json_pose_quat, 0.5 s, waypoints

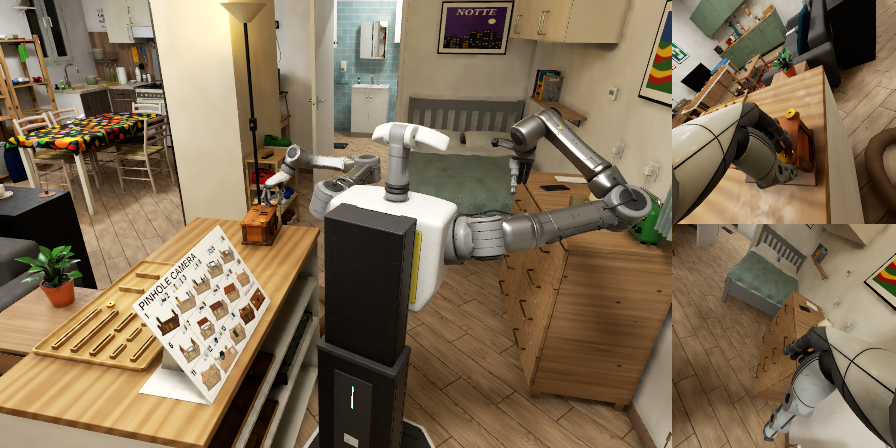R 546 -239 327, 0 0 -100, 100 0 0, 104, tips 9 -10 133, 25 112 135, 7 113 135, -11 113 131. L 420 696 118, 1 0 -100, 77 -64 1, 27, tips 15 -29 134, 26 -72 136, 7 -73 136, -11 -43 71. Base. Camera -930 -368 808, 79 44 -42, 49 -87 0
{"right": {"position": [0.546, -0.239, 0.327], "rotation": [0.001, -0.707, -0.707, 0.000], "gripper": 0.104, "thumb": [0.009, -0.010, 0.133], "index": [0.025, 0.112, 0.135], "middle": [0.007, 0.113, 0.135], "ring": [-0.011, 0.113, 0.131]}, "left": {"position": [0.420, 0.696, 0.118], "rotation": [0.005, 0.907, 0.422, 0.006], "gripper": 0.027, "thumb": [0.015, -0.029, 0.134], "index": [0.026, -0.072, 0.136], "middle": [0.007, -0.073, 0.136], "ring": [-0.011, -0.043, 0.071]}, "base": [0.000, 0.000, 0.000]}

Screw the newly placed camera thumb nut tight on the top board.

{"right": {"position": [0.546, -0.237, 0.327]}, "left": {"position": [0.419, 0.699, 0.118], "rotation": [0.002, 0.686, 0.728, 0.000], "thumb": [0.015, -0.030, 0.135], "ring": [-0.011, -0.044, 0.071]}}
